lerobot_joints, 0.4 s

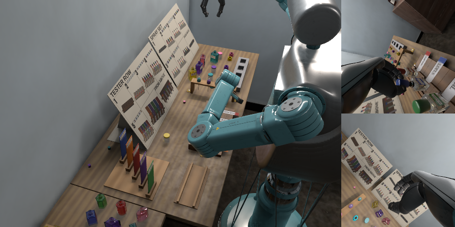R joints 78 77 -41 108 84 -85 17, 465 -401 398, 0 0 -100, 98 18 0, 36, tips 14 22 125, 24 73 126, 6 72 126. L joints 59 4 -83 105 31 -65 -2, 362 -151 134, 41 -2 -91, 3 100 0, 15, tips 16 -32 124, 24 -61 125, 6 -61 125. Torso joints 335. Base. Camera 148 934 1030, 27 -69 -67, -93 -36 0
{"right_j1.pos": 77.9, "right_j2.pos": 77.2, "right_j3.pos": -41.4, "right_j4.pos": 107.6, "right_j5.pos": 84.0, "right_j6.pos": -85.4, "right_j7.pos": 17.3, "right_grip.pos": 37, "right_thumb_x.pos": 14.4, "right_thumb_y.pos": 21.8, "right_thumb_z.pos": 124.8, "right_index_x.pos": 24.3, "right_index_y.pos": 72.6, "right_index_z.pos": 125.6, "right_middle_x.pos": 5.9, "right_middle_y.pos": 72.0, "right_middle_z.pos": 125.7, "left_j1.pos": 58.8, "left_j2.pos": 3.9, "left_j3.pos": -82.9, "left_j4.pos": 105.3, "left_j5.pos": 31.1, "left_j6.pos": -65.4, "left_j7.pos": -2.1, "left_grip.pos": 15, "left_thumb_x.pos": 15.6, "left_thumb_y.pos": -31.6, "left_thumb_z.pos": 124.2, "left_index_x.pos": 24.1, "left_index_y.pos": -61.3, "left_index_z.pos": 125.3, "left_middle_x.pos": 6.4, "left_middle_y.pos": -61.3, "left_middle_z.pos": 125.2, "t1.pos": 334.9, "forward.pos": 0.0, "left.pos": 0.0, "turn_left.pos": 0.0}

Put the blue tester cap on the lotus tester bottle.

{"right_j1.pos": 77.9, "right_j2.pos": 77.2, "right_j3.pos": -41.4, "right_j4.pos": 107.6, "right_j5.pos": 84.0, "right_j6.pos": -85.4, "right_j7.pos": 17.3, "right_grip.pos": 37, "right_thumb_x.pos": 14.5, "right_thumb_y.pos": 21.5, "right_thumb_z.pos": 124.8, "right_index_x.pos": 24.2, "right_index_y.pos": 72.1, "right_index_z.pos": 125.6, "right_middle_x.pos": 5.9, "right_middle_y.pos": 72.1, "right_middle_z.pos": 125.7, "left_j1.pos": 58.1, "left_j2.pos": 4.1, "left_j3.pos": -83.4, "left_j4.pos": 104.5, "left_j5.pos": 30.5, "left_j6.pos": -64.3, "left_j7.pos": -2.5, "left_grip.pos": 1, "left_thumb_x.pos": 16.3, "left_thumb_y.pos": -41.3, "left_thumb_z.pos": 121.8, "left_index_x.pos": 23.1, "left_index_y.pos": -55.9, "left_index_z.pos": 123.6, "left_middle_x.pos": 6.2, "left_middle_y.pos": -56.3, "left_middle_z.pos": 123.2, "t1.pos": 334.9, "forward.pos": 0.0, "left.pos": 0.0, "turn_left.pos": 0.0}
